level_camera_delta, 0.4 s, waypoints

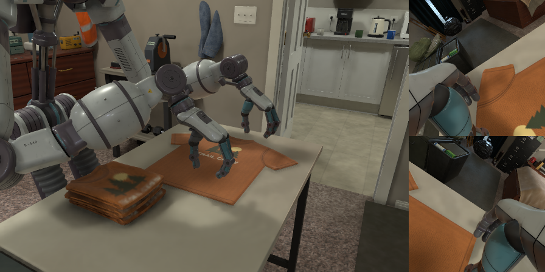R 19 424 797, -1 100 1, 88 2 -47, 57, tips 22 19 153, 30 96 155, 6 97 154. L 202 444 1117, -1 100 0, -88 -1 48, 58, tips 21 -20 153, 30 -97 154, 6 -99 154. Base. Camera 515, 1 39 92, 100 -1 0

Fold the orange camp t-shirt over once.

R510535507499501499501t500500500i500501500m500500500 L500517497500500500500t500501500i500500500m500501500 B500500500
